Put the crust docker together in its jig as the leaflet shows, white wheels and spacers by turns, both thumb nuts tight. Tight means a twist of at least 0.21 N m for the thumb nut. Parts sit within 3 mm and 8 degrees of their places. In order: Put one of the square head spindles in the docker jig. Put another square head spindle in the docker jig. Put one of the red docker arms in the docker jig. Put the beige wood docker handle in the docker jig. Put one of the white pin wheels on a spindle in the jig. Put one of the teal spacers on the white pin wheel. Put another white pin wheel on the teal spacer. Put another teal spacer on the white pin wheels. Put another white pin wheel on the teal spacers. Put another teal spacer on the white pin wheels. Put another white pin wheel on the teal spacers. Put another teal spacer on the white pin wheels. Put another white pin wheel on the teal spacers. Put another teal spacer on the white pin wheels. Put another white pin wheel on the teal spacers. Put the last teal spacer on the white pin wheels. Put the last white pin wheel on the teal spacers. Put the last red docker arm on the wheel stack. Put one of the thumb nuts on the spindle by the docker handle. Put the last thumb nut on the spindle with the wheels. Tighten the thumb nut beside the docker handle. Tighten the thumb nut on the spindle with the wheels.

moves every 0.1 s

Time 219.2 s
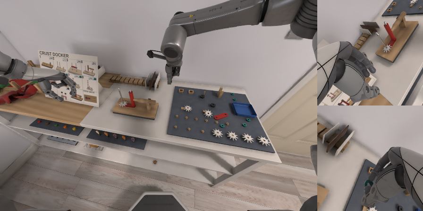C545 R512588380499600492527508596005t517537622i519565623m507549568r489546560e582505325 L399584346500600500439500421030t515472635i526426636m507426635r489456571e352521248 E500546

R451499497498500501500t499506498
R451500497497499501500t499506498
R451499497497499502500t499506498
R451499497498499502500t499506498
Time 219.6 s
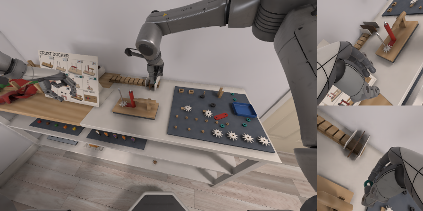C545 R491588378498599488526512596005t517537622i519565623m507549568r489546560e564508329 L399584346500600500439500421030t515472635i526426636m507426635r489456571e353521248 E500546

R451498497498500501500t499506498
R451498497498500501500t499506497
R451498498498499502500t499506497
R454499498498499502500t499506498
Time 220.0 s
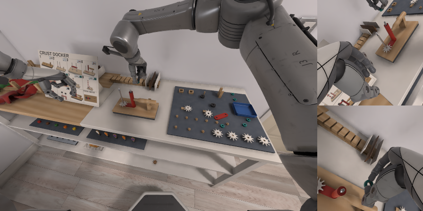C545 R470587377497599484525516595005t517537622i518565623m507549568r489546560e546513330 L399584346500600500439500421030t515472635i526426636m507426635r489456571e353520248 E500546

R458500498t499506498
R463499498499500501500t499506498
R467498498499500501500t499506498
R472500498499500501500t499506498
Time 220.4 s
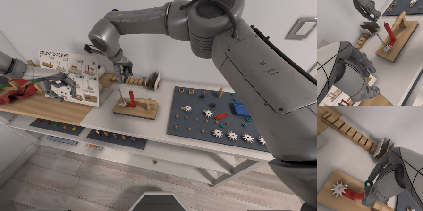C545 R453587377496598481525519595004t517537622i519565623m507549568r489546560e529518328 L399584346500600500439500421030t515472635i526426636m507426635r489456571e353520248 E500546

R477503498499499501500t499506498
R486508499t499506498
R494511499t499506497
R499510499t499506497
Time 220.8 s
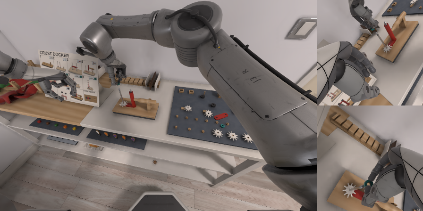C545 R446590376496598479524521595004t517537622i518565623m507549568r489546560e522523327 L399584346501600500439501421030t515472635i526426636m507426635r489456571e353520248 E500546

R501506499t498506497
R501502499t498506498
Rt498506498
Rt498506498
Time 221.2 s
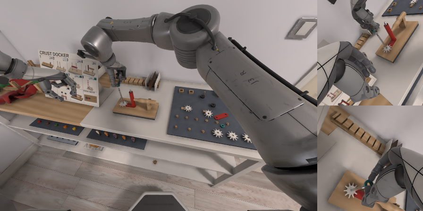C545 R445592376496598480524521595004t517537622i519565623m507549568r489546560e522524327 L399584346501600500439501421030t515472635i526426636m507426635r489456571e353520248 E500546

Rt498506498
Rt498506498
R502500498500500501500t498506498
Rt498506498
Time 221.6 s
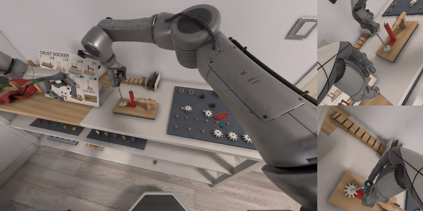C545 R446593376495598480524521595004t517537622i519565623m507549568r489546560e522524327 L399584346501600500439501421030t515472635i526426636m507426635r489456571e353520248 E500546

R502500498500500502500t498506498
R501500498t498506498
R502501499500501502500t498506497
R502501499500501502500t498506497
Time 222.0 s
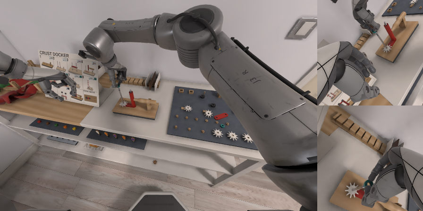C545 R446593376492598480524521595004t517537622i519565623m507549568r489546560e524524328 L399584346501600500439501421030t515472635i526426636m507426635r489456571e353520248 E500546

R502501499500500503500t498506497
R502501498t498506498
R502502498499500502500t498506498
R502502498499500503500t498506498
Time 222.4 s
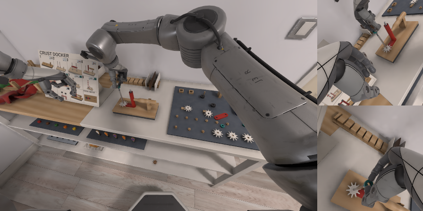C545 R446594376489597479523523595004t517537622i519565623m507549568r489546560e526524329 L399584346501600500439501421030t515472635i526426636m507426635r489456571e353520248 E500546

Rt498506498
R502500499500500502500t498506498
R501500498t498506498
R501500498500500501500t498506498
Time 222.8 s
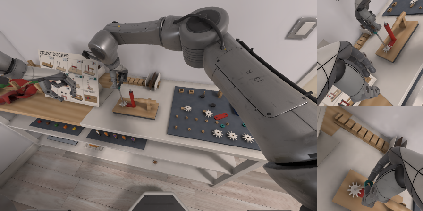C545 R446595376487597479522524595004t517537622i519565623m507549568r489546560e528524330 L399584346501600500439500421030t515472635i526426636m507426635r489456571e353520248 E500546

R501500499t498506497
R502501499t498506497
Rt498506497
R501501499t498506498
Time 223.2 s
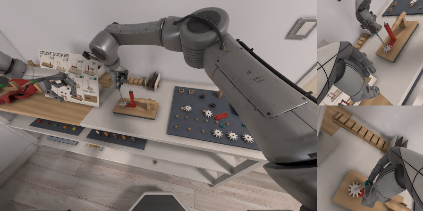C545 R446595376487597479522524595004t517537622i519565623m507549568r489546560e528525330 L399584346501600500439501421030t515472635i526426636m507426635r489456571e353520248 E500546

R501502499t498506498
R501502499t498506498
R502502499t498506498
R502502499t498506498
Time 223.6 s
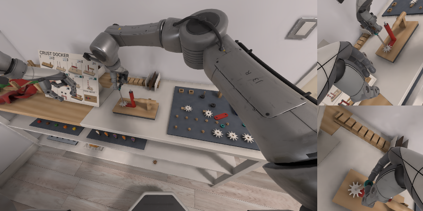C545 R446597376487597479522524595004t517537622i519565623m507549568r489546560e528525330 L399584346501600500439501421030t515472635i526426636m507426635r489456571e353520248 E500546

Rt498506498
R501501498t498506498
Rt498506498
Rt498506497
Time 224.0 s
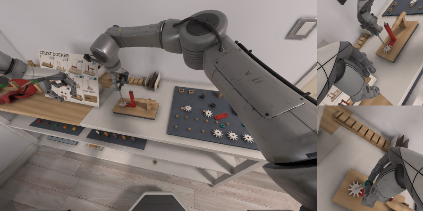C545 R446598376487597479522524595004t517537622i519565623m507549568r489546560e528526330 L399584346501600500439501421030t515472635i526426636m507426635r489456571e353520248 E500546

Rt498506497
Rt498506497
R501499499t498506498
R501500499t498506498
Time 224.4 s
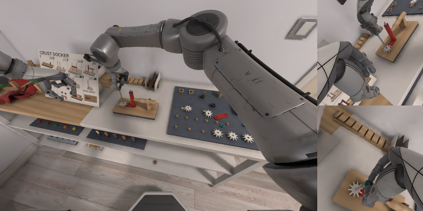C545 R446598376487597479522524595004t517537622i519565623m507549568r489546560e528526330 L399584346501600500439500421030t515472635i526426636m507426635r489456571e353520248 E500546

R501501499t498506498
R501502499t498506498
R501502499t498506498
R501502499t498506498
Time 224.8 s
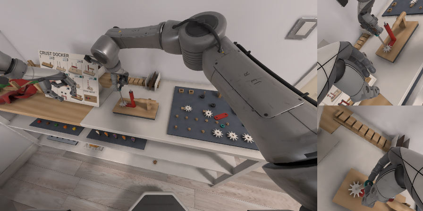C545 R446599376487597479522524595004t517537622i519565623m507549568r489546560e528527330 L399584346501600500439501421030t515472635i526426636m507426635r489456571e353520248 E500546

R501502499t498506498
R502502499t498506497
Rt498506497
Rt498506497
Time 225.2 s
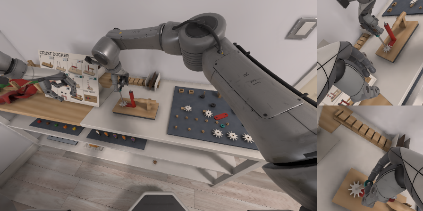C545 R446600376487597479522524595004t517537622i519565623m507549568r489546560e528527330 L399584346501600500439501421030t515472635i526426636m507426635r489456571e353520248 E500546

Rt498506498
Rt498506498
Rt498506498
Rt499504499i501497499
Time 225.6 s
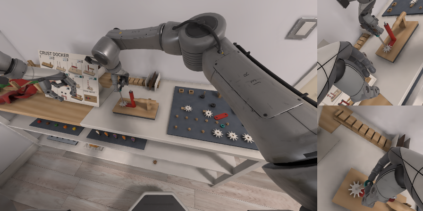C545 R446600376487597479522524595004t517537622i519565623m507549568r489546560e528527330 L399584346501600500439501421030t515472635i526426636m507426635r489456571e353520248 E500546

Rt499501500i500499500
Rt500499500i500501500
hold
Ri500501500
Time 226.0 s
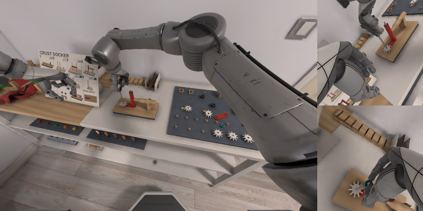C545 R446600376487597479522524595006t517536622i519566624m507549568r489546560e528527330 L399584346501600500439501421030t515472635i526426636m507426635r489456571e353520248 E500546

Rt500499500i500502500
Rt499497500i499503500
Rt499493500i499507500m500499504r500499503
Rt499490500i499509500m500498507r500498506
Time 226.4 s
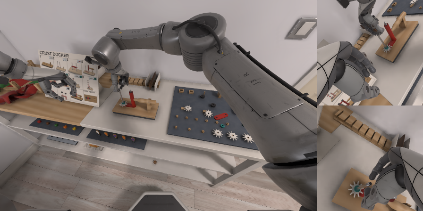C545 R446600376487597479522524595012t516531622i518571624m507548570r489546562e528527330 L399584346501600500439501421030t515472635i526426636m507426635r489456571e353520248 E500546

Rt498488500i499511500m500498508r500497507
Rt499490500i499509500m500499508r500498507
hold
Rr500500503
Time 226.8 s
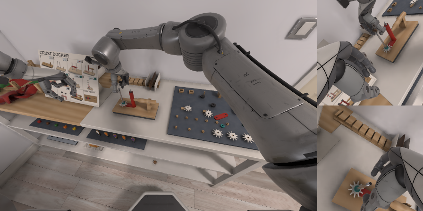C545 R446600376487597479522524595028t515520622i517582624m507547579r489543570e528527330 L399584346501600500439501421030t515472635i526426636m507426635r489456571e353520248 E500546

Rm500501502
Rr500500501
Rm500500501
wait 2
R501495499
R500489499
R501479499
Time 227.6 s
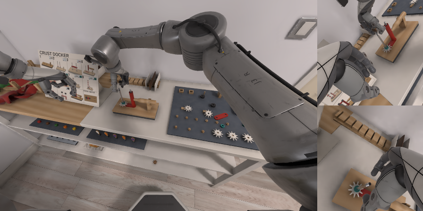C545 R446598376487597479522524595029t515520622i517582624m507547580r489543571e528526330 L399584346501600500439500421030t515472635i526426636m507426635r489456571e353520248 E500546

R503472498e500485496
R513471494501500500500
R525474489502500499500
R540486484
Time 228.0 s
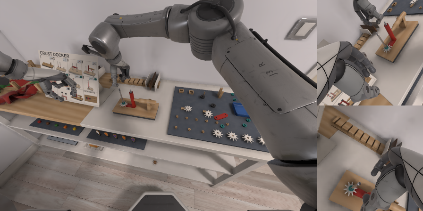C545 R451588374487597480522522595029t515520622i517582624m507547580r489543571e534517329 L399585346501600500439501421030t515472635i526426636m507426635r489456571e353520248 E500546

R549497481501501498500
R553504479501501498500
R553505479502501498500
R551505478502501498500
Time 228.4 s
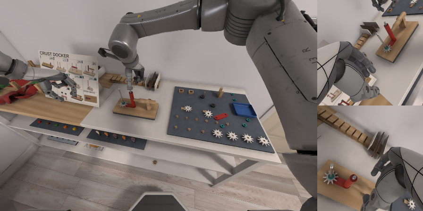C545 R471588367488598484524518595029t515520622i517582624m507547580r489543571e553509330 L399584346501600500439501421030t515472635i526426636m507426635r489456571e353520248 E500546

R551504478501501497500
R552505479501500497500
R553505479501500497500e539489490
R552505479502501497500
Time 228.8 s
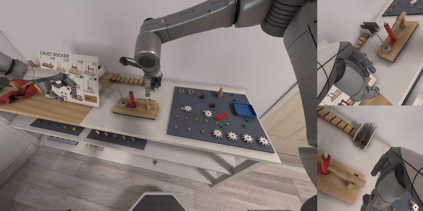C545 R492590359490599487525515596029t515520622i517582624m507547580r489543571e571504327 L399584346501600500439501421030t515472635i526426636m507426635r489456571e353521248 E500546

R551505479
R551505479501501498500
R553505479502501497500
R553505479502501497500
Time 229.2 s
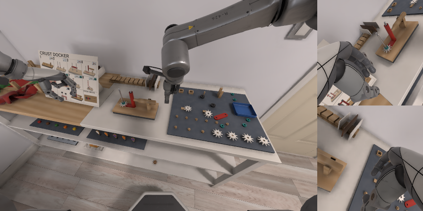C545 R513592351493599491527511596029t515520622i517582624m507547580r489543571e588501321 L399584346501600500439501421030t515472635i526426636m507426635r489456571e352521248 E500546

R553505479502501498500e541497479
R553505479501501498500
R552505479501501497500
R553505478502501497500
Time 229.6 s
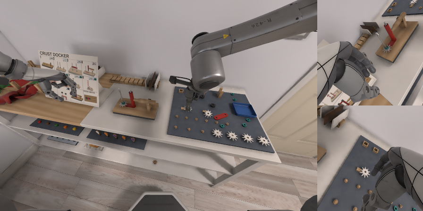C545 R535594343495600494528507596029t515520622i517582624m507547580r489543571e606501311 L399584346501600500439501421030t515472635i526426636m507426635r489456571e352521248 E500546

R552505479502500497500e542504467
R552505479502501498500
R551507480502501498500
R550513481502501497500
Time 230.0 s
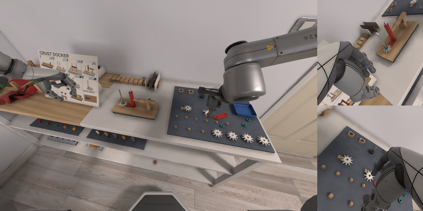C545 R556596336497600498529503596029t515520622i517582624m507547580r489543571e626504295 L398584346501600500439501421030t515472635i526426636m507426635r489456571e352521248 E500546

R546521482503501497500e531516469
R537532485502501498500
R526539489
R515542493
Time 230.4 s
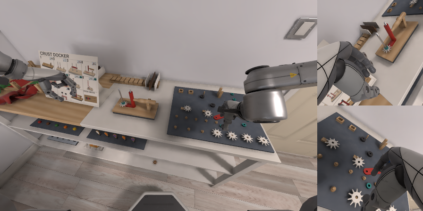C545 R572609330500600500530500595029t515520622i517582624m507547580r489543571e636512287 L398584346501600500439501421030t515472635i526426636m507426635r489456571e352521249 E500546

R507539496
R502533498e493516523
R501526499
R500517499
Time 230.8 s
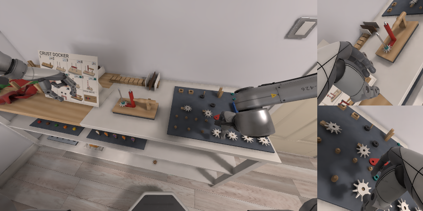C545 R574623329500600500530500595029t515520622i517582624m507547580r489543571e634519294 L398584346501600500439500421030t515472635i526426636m507426635r489456571e352520248 E500546

R501510499
R501505499
hold
hold
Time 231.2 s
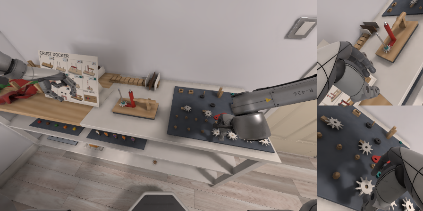C545 R574626329500600500530500595029t515520622i517582624m507547580r489543571e634521296 L398584346501600500439500421030t515472635i526426636m507426635r489456571e352521248 E500546

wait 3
R501501499
R500503499
R500505499
R500505499
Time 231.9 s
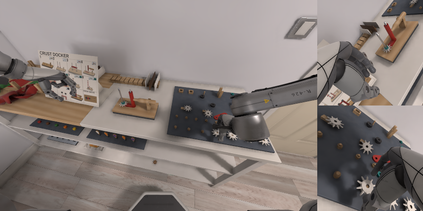C545 R574628329500600500530500595029t515520622i517582624m507547580r489543571e634522297 L398584346501600500439500421030t515472635i526426636m507426635r489456571e352521248 E500546

R500505499
R500505499
R501504499
R501502499
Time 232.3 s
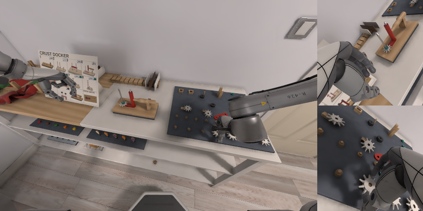C545 R574630329500600500530500595029t515520622i517582624m507547580r489543571e633524299 L398584346501600500439500421030t515472635i526426636m507426635r489456571e352521248 E500546

R500501499
hold
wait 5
R500500500
hold
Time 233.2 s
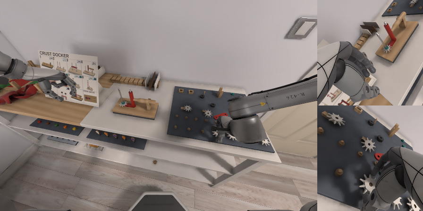C545 R574630329500600500530500595029t515520622i517582624m507547580r489543571e633524299 L398584346501600500439500421030t515472635i526426636m507426635r489456571e352521248 E500546

hold
hold
Rt500502500i500496500
Rt501504500i501495500
Ri501495500
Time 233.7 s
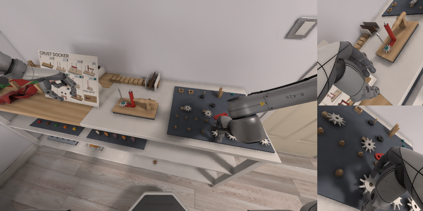C545 R574630329500600500530500595025t515522622i517578624m507547580r489543571e633524299 L398584346501600500439500421030t515472635i526426636m507426635r489456571e352521248 E500546

Rt501504500i501495500
Rt500504500i500495500
Ri500495500
Rt501505500i501495500
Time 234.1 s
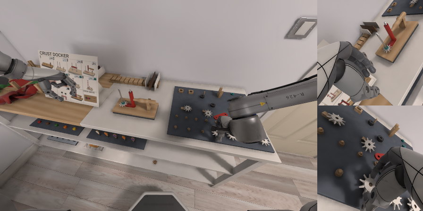C545 R574630329500600500530500595021t515524622i517574624m507547580r489543571e633524299 L398584346501600500439500421030t515472635i526426636m507426635r489456571e352521248 E500546

Ri501494500
Rt501505500
Rt501506499i501493499
Ri501493499
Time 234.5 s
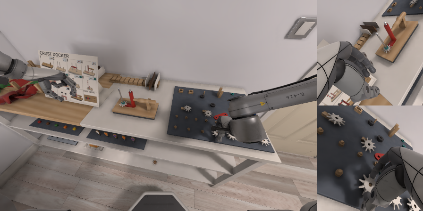C545 R574630329500600500530500595019t515525623i518572625m507547580r489543571e633524299 L398584346501600500439500421030t515472635i526426636m507426635r489456571e352521248 E500546

Ri501493499
R500500499i501492499
R500499499
Ri501492498
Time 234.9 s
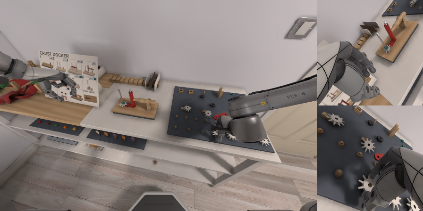C545 R574630329500600500530500595017t516526622i518571626m507547580r489543571e633524299 L398584346500600500439500421030t515472635i526426636m507426635r489456571e352520248 E500546

R500499499t501505500i501491498
R500498499
R500497499i501491498
R500496498t501507499i501490498
